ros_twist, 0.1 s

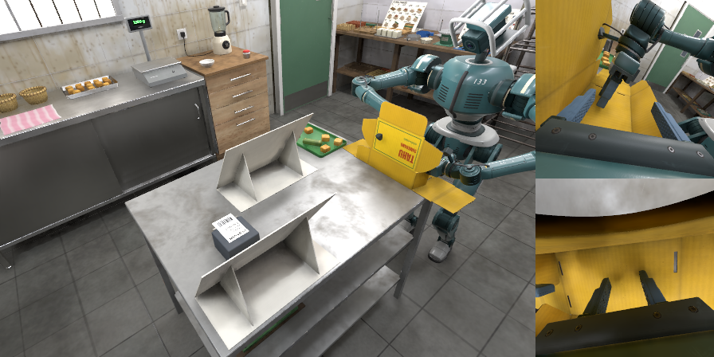R 474 -48 842, 19 22 -96, 2 -97 -22, 50. L 445 43 911, -13 -98 -14, -98 11 16, 98. Base. Camera 1556 526 1634, -46 -65 -60, -79 61 -6

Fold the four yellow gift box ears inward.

right_twist: {linear: {x: 0.000, y: 0.000, z: 0.000}, angular: {x: 0.00, y: 0.00, z: 0.00}}
right_gripper: {position: 0.050}
left_twist: {linear: {x: 0.028, y: -0.003, z: -0.007}, angular: {x: -0.01, y: -0.05, z: 0.02}}
left_gripper: {position: 0.090}
cmd_vel: {linear: {x: 0.000, y: 0.000}, angular: {z: 0.00}}
